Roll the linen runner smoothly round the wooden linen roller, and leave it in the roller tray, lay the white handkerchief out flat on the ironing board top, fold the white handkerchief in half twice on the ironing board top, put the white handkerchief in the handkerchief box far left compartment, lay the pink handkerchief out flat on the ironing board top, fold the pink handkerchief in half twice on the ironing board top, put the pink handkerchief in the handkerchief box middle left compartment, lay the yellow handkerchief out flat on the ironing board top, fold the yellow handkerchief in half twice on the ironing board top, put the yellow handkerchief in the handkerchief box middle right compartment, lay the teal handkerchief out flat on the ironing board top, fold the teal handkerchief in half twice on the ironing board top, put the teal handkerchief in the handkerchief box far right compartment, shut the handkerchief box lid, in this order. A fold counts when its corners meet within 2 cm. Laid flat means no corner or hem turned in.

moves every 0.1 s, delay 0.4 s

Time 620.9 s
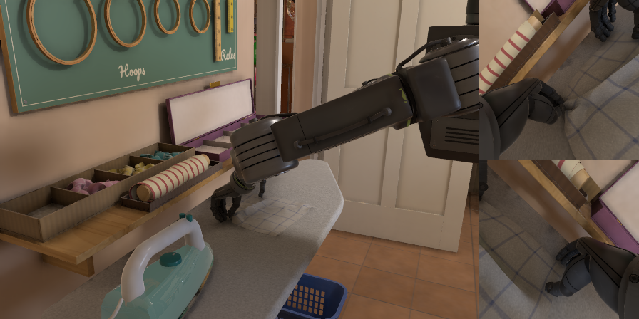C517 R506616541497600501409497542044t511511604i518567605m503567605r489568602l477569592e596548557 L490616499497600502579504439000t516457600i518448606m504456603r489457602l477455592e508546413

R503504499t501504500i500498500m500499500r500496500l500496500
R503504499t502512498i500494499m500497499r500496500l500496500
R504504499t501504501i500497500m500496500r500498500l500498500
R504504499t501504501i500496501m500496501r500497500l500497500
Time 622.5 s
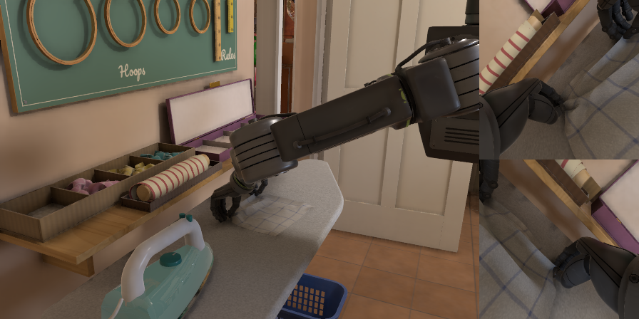C517 R510617540496600501409496542000t513538599i517547603m503550603r489551602l477552592e598549558 L490616499497600502579504439000t516457600i518448606m504456603r489457602l477455592e508546413

R504506499i500483494m501494498r500497500l500497500
Rt502518490m501493497
Ri500483493m500493498
R503505499t503519490i499482493r500499500l501499500
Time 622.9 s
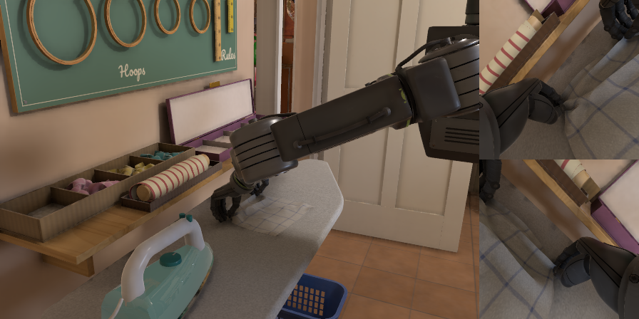C517 R510616539496600501409496542000t513539600i517548604m503549603r489547602l476548592e599549559 L490616499497600502579504439000t516457600i518448606m504456603r489457602l477455592e508546413

Rt503519490r500499500
Rm501493497r500498500l500499500
Rt502521489i499481492r500498500l500498500
Rm500495498r500498500l500498500
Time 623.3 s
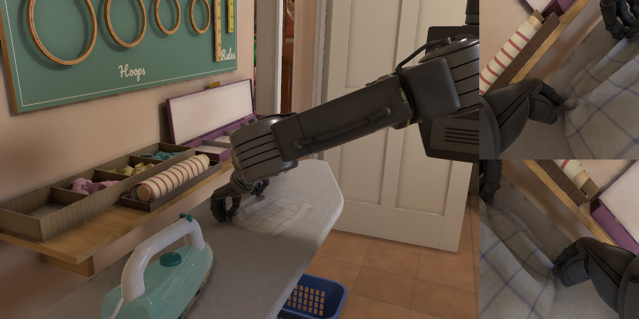C517 R511616539495600501410495542000t514538600i517548605m504548604r489544602l476546592e599549559 L490616499497600502579504439000t516457600i518448606m504456603r489457602l477455592e508546413

Rt502521488l500498500
Rt502521488i498480491r500499500
Rt502521488m500498500r500499500l500499500
Rr500499500l500499500
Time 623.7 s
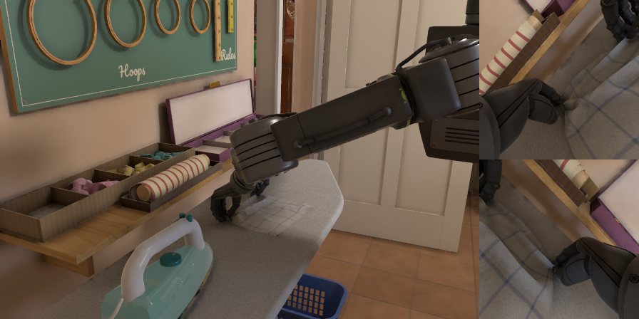C517 R511616539496600501410496542000t515538601i518547605m504543603r489542603l477544592e599549559 L490616499497600502579504439000t516457600i518448606m504456603r489457602l477455592e508546413

R502504499501500500500t503522488i498479491r500499500 L502502499500500500500
R503499498502499501500r500499500l500499500 L503497498501500501500
R505494497502498502500t503522487m500499499r500499500l500499500 L504492498502501502500
R507490495502498503500t503523487i497478490m500498499r500498500l500498500 L505487497502501503500l500501500
R509487495503497504500 L506485496503501504500
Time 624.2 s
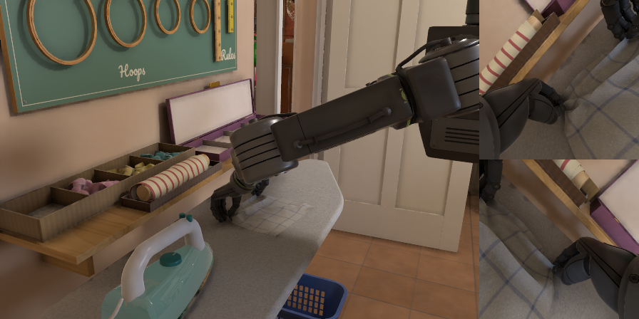C517 R511616539496600501410496542000t514539601i518547606m503539602r489540603l477542592e599549559 L490616499497600502579504439000t516457600i518448606m504456603r489457602l477455592e508546413

R509486494503497505500t504519489 L508487496503501504500
R510488494503497505500 L508489495503501504500
R511490494502497505500t504511493i498487493 L510491494503502504500
R513490493502496505500i498488494 L511492493504502505500
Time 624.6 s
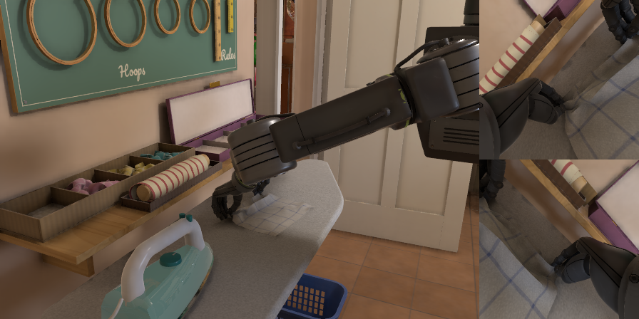C517 R512614538493600503409493541000t512544600i519545606m503540602r489539603l476540592e601549560 L491613498495600504579507438000t516457600i518448606m504457603r489457602l477455592e508545411

R501501500500500500500 L501501500500500500500
R497504501i498487494
hold
Ri498486493m501495498
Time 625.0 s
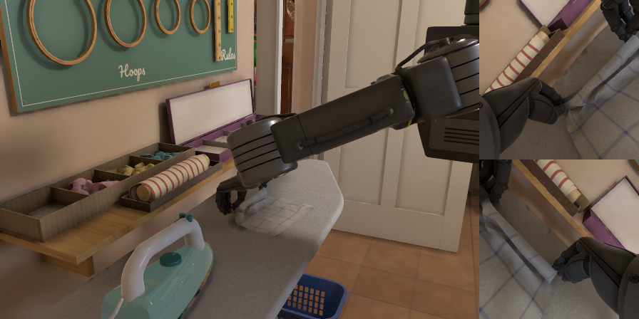C517 R515610537488599506408487538000t511550597i518538603m503541603r489538603l476540592e604549562 L493609497490599508577512438000t516457600i518448606m504457603r489457602l477456592e508545408

Rt505512493i498485492m501494498
hold
R505498497500499502500t505513492 L503499497501500501500
R511495493501498503500 L507497495502501503500
